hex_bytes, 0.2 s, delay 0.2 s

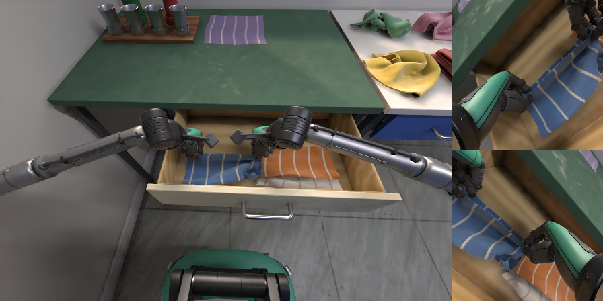R 92 469 267, -1 98 -20, -14 20 97, 0, tips 15 46 122, 21 55 126, 4 52 124, -13 49 122, -27 51 110. L -100 478 270, -1 98 -20, -22 -20 -95, 0, tips 16 -48 121, 22 -57 125, 4 -55 124, -12 -52 122, -28 -54 110. Base. Camera 1152, -1 85 52, 100 1 0

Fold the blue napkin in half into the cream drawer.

7FE80F8117F27FD800FFF8008008008008008008008008008008008008008008007FB7E78118177FC801FFF800800800800800800800800800800800800800800800800800800
